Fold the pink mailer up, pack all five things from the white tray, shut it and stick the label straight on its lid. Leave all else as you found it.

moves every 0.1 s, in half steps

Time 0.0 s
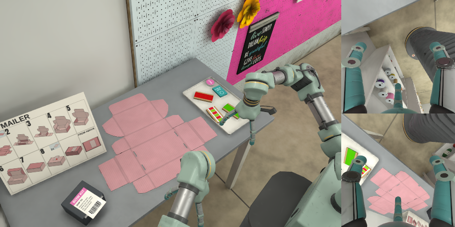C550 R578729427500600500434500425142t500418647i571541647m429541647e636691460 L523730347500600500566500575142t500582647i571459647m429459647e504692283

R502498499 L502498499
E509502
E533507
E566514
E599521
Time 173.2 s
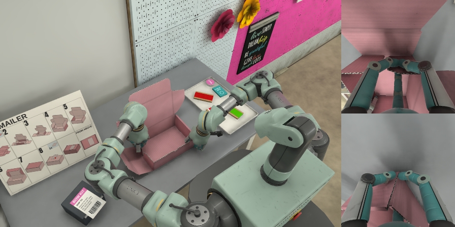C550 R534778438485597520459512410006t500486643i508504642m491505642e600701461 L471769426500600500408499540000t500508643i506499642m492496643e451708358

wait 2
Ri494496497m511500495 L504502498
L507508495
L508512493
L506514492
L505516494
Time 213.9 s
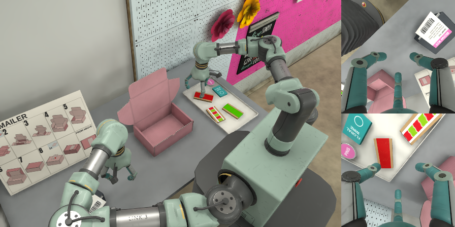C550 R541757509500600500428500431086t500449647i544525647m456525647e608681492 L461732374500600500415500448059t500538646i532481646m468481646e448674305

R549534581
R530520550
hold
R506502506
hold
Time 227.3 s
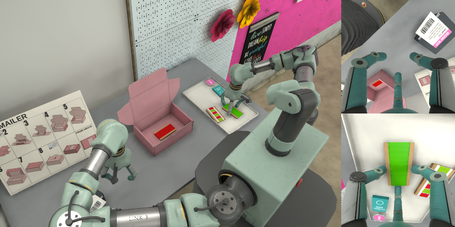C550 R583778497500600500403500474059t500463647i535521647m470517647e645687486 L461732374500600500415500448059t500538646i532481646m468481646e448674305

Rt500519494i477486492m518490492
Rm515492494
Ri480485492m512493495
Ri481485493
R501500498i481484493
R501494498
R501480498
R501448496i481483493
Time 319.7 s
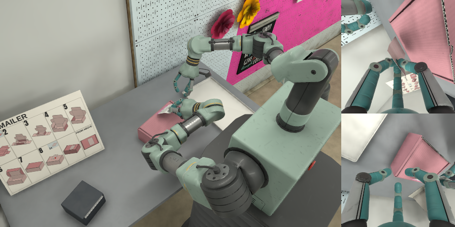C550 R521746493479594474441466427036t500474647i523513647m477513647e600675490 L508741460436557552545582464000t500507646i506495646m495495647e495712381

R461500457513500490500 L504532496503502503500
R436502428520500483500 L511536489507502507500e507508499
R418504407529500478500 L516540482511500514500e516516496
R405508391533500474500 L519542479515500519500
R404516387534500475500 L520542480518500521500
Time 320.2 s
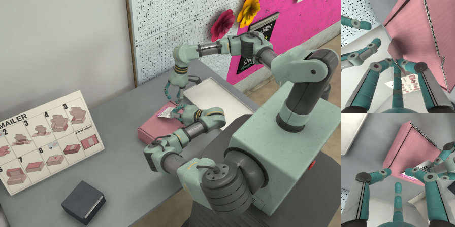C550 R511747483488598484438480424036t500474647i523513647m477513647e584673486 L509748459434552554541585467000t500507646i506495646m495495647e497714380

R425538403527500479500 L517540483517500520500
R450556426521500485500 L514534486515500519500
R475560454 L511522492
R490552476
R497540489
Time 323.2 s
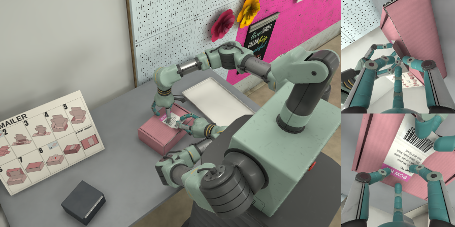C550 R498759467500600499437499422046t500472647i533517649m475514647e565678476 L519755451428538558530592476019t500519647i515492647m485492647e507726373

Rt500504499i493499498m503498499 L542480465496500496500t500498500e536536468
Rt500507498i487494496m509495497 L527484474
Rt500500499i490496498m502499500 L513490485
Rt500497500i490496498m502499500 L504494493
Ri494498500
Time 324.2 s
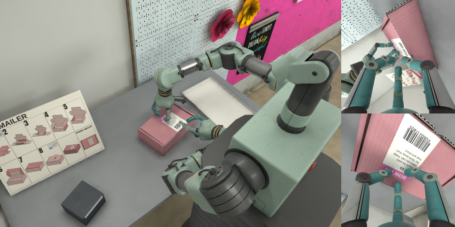C550 R498759466497600500437499422033t500476645i521513646m479512646e565678477 L525752446429540558531591474018t500517647i515492647m485492647e512731369

R504504501501500516500t500494503i498500501
R500504506i499500501m497503502
R496506507t500493503m499500500
R493506510i500501500m501499499
R490508510t500492503i501501500
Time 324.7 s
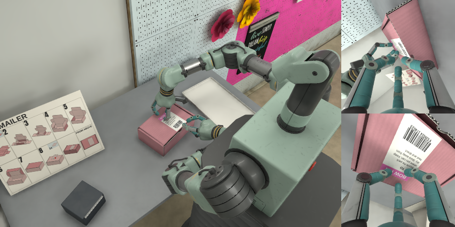C550 R497759467492600501437495422035t500476646i521512647m476514647e568679478 L525752446429540558531591474018t500517647i515492647m485492647e512731369

R491508511m501499499
R494506508t500491503i502501500
hold
Rt500491502
Ri501500500
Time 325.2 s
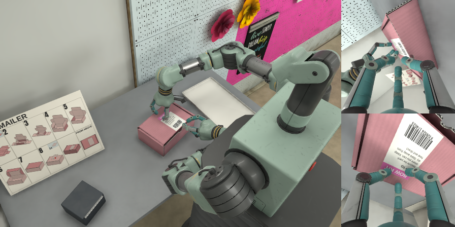C550 R496759468492600501437496422037t500474646i522513647m477514646e567679477 L525752446429540558531591474018t500517647i515492647m485492647e512731369

hold
hold
R507506499 L470488449493500490500t500504500i504498500m496498500
R511506495 L433478400483502483500e431522411
R514508492t500492503 L396470364468508481500t500511500i510494500m490494500e397518380
R517508489 L372466357454518487500t500518500i516490500m484490500e377498374
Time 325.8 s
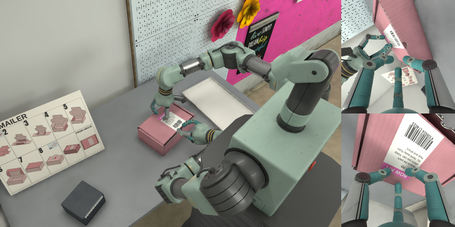C550 R496759468491600501438496422037t500473646i523513647m477514646e567679478 L519751438432547556536588469024t500521647i518490647m483490647e504734358

R519506488 L356472364438532493500t500523500i520488500m480488500e356466378
R519508488 L349478373426544499500e335428387
R517508489499500501500t500494502 L350482386425552500500e322390397
R514508492t500495501 L360484396429554499500
R513508493t500496501 L382486414441548496500
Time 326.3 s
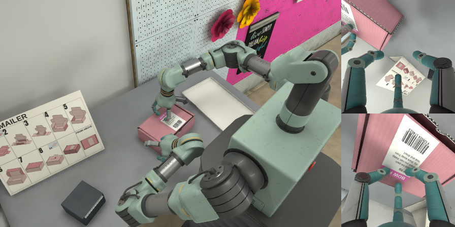C550 R498759467491600502438496422039t500471647i523513647m477514646e569678479 L489748411448574543523561424073t500545647i538478647m462478647e474721336

Rt500497501 L410488431455538497500
L445490455472524497500
Rt500498501 L472492477
Rt500499501
Rt500500501 L499496499497502500500
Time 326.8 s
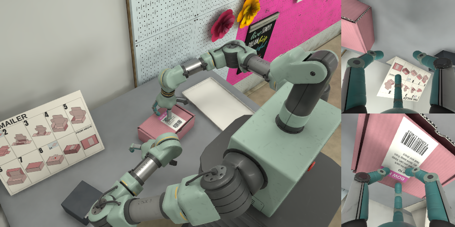C550 R498759466491600502438496422039t500471647i523513647m477514646e570678479 L477747402456583536510544411074t500545647i539478647m461478647e461708326

L500498500
Rt500500501
R506506494 L501498499
R506506494496500499500
R511508489496500490500t500500501
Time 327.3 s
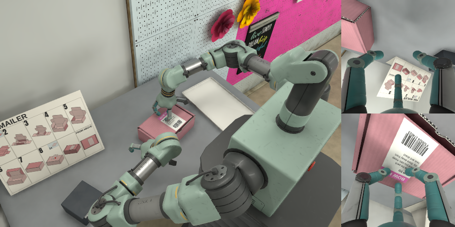C550 R499759466492600502438497422038t500472647i523513647m477514646e570678479 L477747402457583535509543410074t500545647i539478647m461478647e461707326

R519512482495502483500t500501500
R527512476496502484500
R532512472t500499500
R539510471
R543510469497500497500
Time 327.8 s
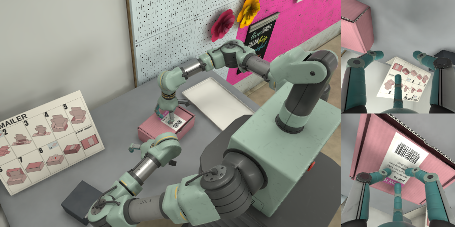C550 R503759462499600501437500422036t500474647i522513646m476513646e568677478 L477747401457583535510543410074t500545647i539478647m461478647e461707326

R544510471
R544510471
R540508472t500498500m501501501
R534506475
R526494481m502501501
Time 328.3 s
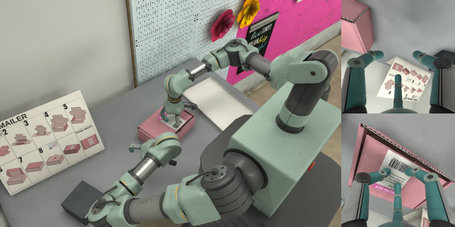C550 R509760458499600501437500422038t500473647i523513647m476513646e572677481 L477747402457583535510543410074t500545647i539478647m461478647e461707326

R517484489
R511482495
R504484499t500501500
hold
Rm499499500
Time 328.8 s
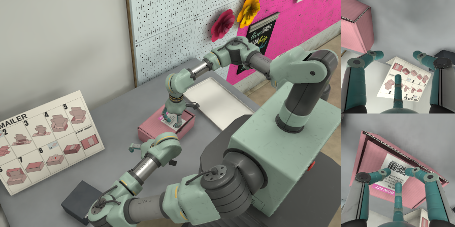C550 R511758457500600500437500422037t500473647i523513647m478514647e573676481 L477747402457583535509543410074t500545647i539478647m461478647e461707326

hold
hold
R473468521501508501500t500496500i504502500m496502500 L528502517494508500500t500499500i499501500m501501500
R439446546503518506500t500488500i511506500m489507500 L557506539486516500500i499500500m501500500
R397446569507538513500t500480500i518510500m483511500 L599514568477526500500
R373470582510556519500t500479500i519511500m481511500 L630522591473534498500t500496500i497502500m503502500
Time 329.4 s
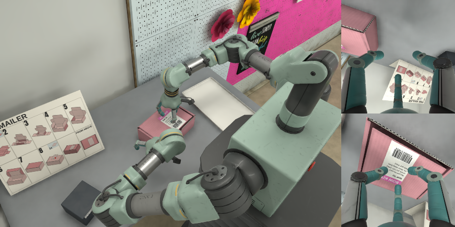C550 R503752462498600502431500428058t500462647i532518647m468518647e569672480 L484748406459585533504538407072t500545647i538478647m462478647e463709334

R360496589512570524500 L651530610470538498500i496503499m504503499
R364518587511572526500e412526432 L654534621473538501500i498502500m502502500
R394548569508556523500 L638540631486530508500t500496499i495503499m505503499
R430570546507536516500t500499500 L617546635498518516500t500501500i502499500m498499500
R466564522 L589552629511510520500t500502500
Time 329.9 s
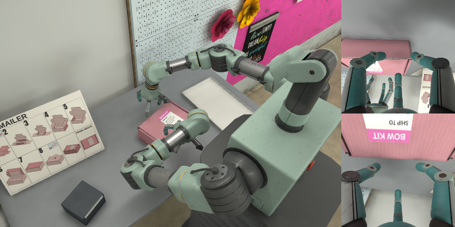C550 R480755477487599510409492459087t500448647i545526647m455526647e554677469 L509755428464589528483524404062t500540646i534481646m466481646e482714367

R487540510 L565552615517504523500
L538538580517502517500
hold
L505508514
hold
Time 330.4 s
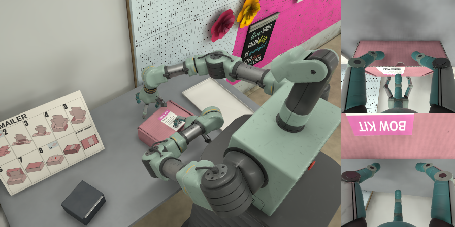C550 R477762480485598512407491463088t500448647i545526647m455526647e552681466 L519763446455582535478528407068t500542647i537479646m463479646e495717377

hold
hold
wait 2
R503496497
R501494496 L501496496
hold
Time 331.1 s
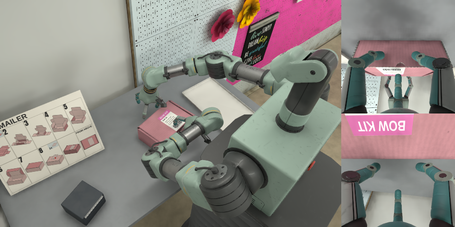C550 R476762479485598512408491463088t500448647i545526647m455526647e552681466 L519764446455582536478529407069t500542647i537479646m463479646e495717376

hold
hold
R509500492 L493500498506500509500t500496500i496502500m503502500
R514502486 L486502500510500516500t500497500
R519504482 L484502498511500517500t500493499i492505499m508504499
R520502480499500501500 L490500498511502514500t500495500i496502500m504502500
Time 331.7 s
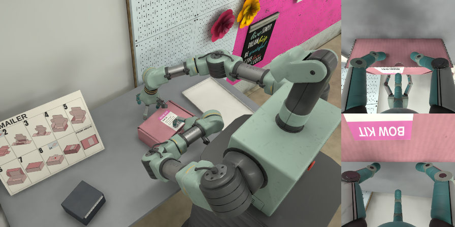C550 R478763478485598512408491463088t500448647i545526647m455526647e553681467 L517764446451578539476531408061t500539646i533481646m466481646e495718376

R517500483 L493498498t500499500i499500500m500500501
R517498486i502499500 L494498497504500504500t500497500i494502499m504502500
R513500487i503498500 L493498498t500492498i488505497m510506497
R511500489t500499500i504498500 L493498498499498499500t500488497i484508495m514508495
L493498498494500494500t500489497i485507496m512507496e486484508
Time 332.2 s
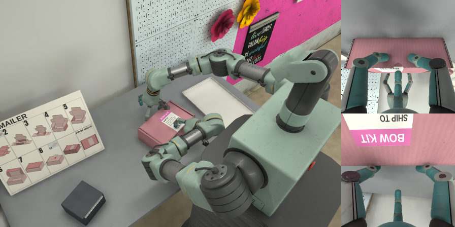C550 R480763476484598512407490464087t500448647i543528647m455526647e556681469 L517764446448575542474533409047t500533646i529485645m474485645e495718375

R507502490i505497500 L492496500490500487500t500490498i487505497m508505498
Rt500498500 L491494503490500487500i490503498
Ri506496500 L490496504490500490500t500498500i497498501m499499502
Lt500499500i499497501m498498502
Rt500497500i507496500 Lt500500501i501496501m497497502
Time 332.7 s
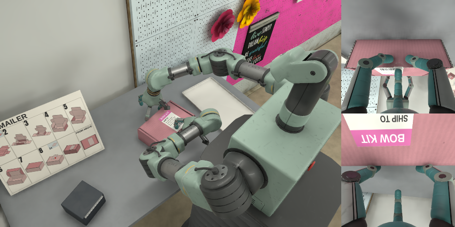C550 R480763476484598512407490463087t500449647i543528647m455526647e556681469 L517764446455581537476529407032t500527645i521492644m481489643e493716376

Ri508495500 Lt500501501i502495502m495497503
L490500501500498500500t500502501i503495502m495497503
Lt500503501i503495502m496498502
Rt500497500i509495499 Lm497498501
Ri509494499 L492498500503500503500t500502501m499499500
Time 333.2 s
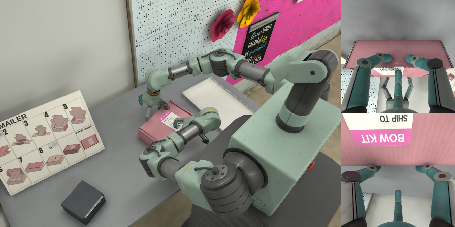C550 R480763476484598512407490464087t500449647i543528647m455526647e556681469 L517764446455582536477529407039t500528645i524489645m475486646e493716376

Rt500496500i510494499 L493496498510500513500t500503501i502496501m498499500
R504502493 L494492497515500521500t500505501i504495501m497498501
R499502499 L499488493513500516500t500510501i508492501m492495501
R494494503i511495499 L502478482501500501500t500506501i504494501m496497501
R497456508 L492458449487500484500t500513500i510490500m490494500e468498473
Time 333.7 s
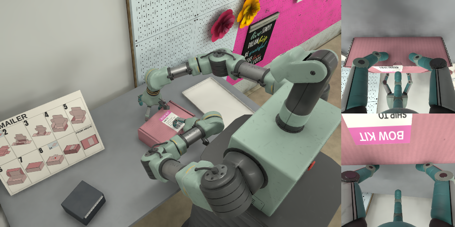C550 R480763476485598512407490464090t500445647i546525646m455526647e555681469 L516763446450577540476532408054t500535646i531485646m470483647e494718375

R511416514503496500500t500502500 L476438412478500471500t500506500i505494500m496498500e440492452
R553396526504494501500i498502501 L445424380476496467500t500511500i510493500m490495500e402470431
R606406534504490501500i493504501 L416420364481492469500t500510500i510495500m489494500e365436416
R647426539504488501500i492504501 L382430361495484477500i508496500
R671442541504486501500t500501500 L358444368504476487500t500504500
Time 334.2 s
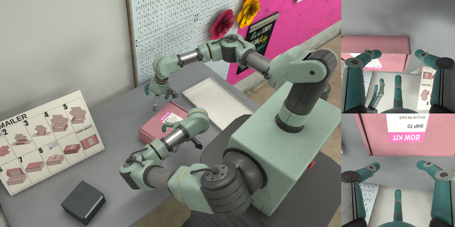C550 R491747482483598513409490460090t500447647i548525647m455526647e569670481 L505751425465589529484525404085t500551647i544474647m457475647e475711362

R682452544504486499500 L352458379513472496500
R683458545504486499500e675466553 L357464393516472499500
R673462543504486499500e671468538 L382472414514478500500
R658466539503488500500 L408480434513482502500
R630472530503490500500 L443488458
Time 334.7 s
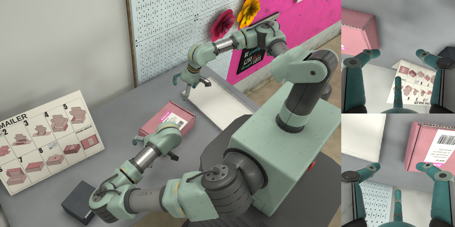C550 R522740490482597515413491452089t500448647i546526647m455526647e604663492 L481745406463588530500533406089t500552647i545474647m454474647e460705332

R600476523503492500500
R562484512
hold
hold
hold
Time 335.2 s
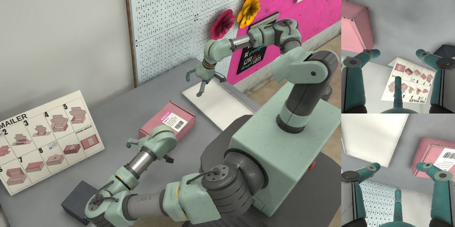C550 R538737494481597515415491448089t500448647i546526647m455526647e617661492 L476744403461586531503535406089t500552647i545474647m454474647e459704327

hold
hold
hold
hold
R501496499
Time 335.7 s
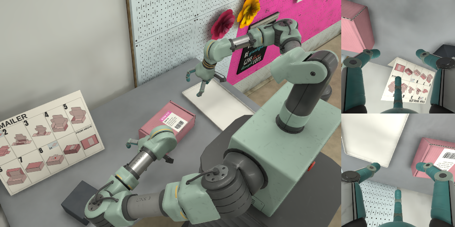C550 R538736494481597515415491448089t500448647i546526647m455526647e617661492 L475744403461586531503535406089t500552647i545474647m454474647e459704327

hold
hold
hold
hold
hold
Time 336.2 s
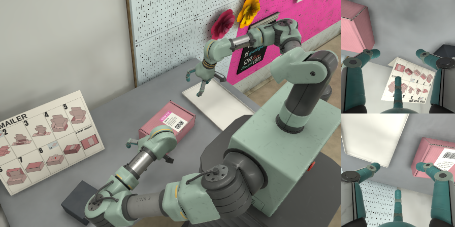C550 R538736494481597515415491448089t500448647i546526647m455526647e617661492 L475744403461586531503535406089t500552647i545474647m454474647e459704327

done
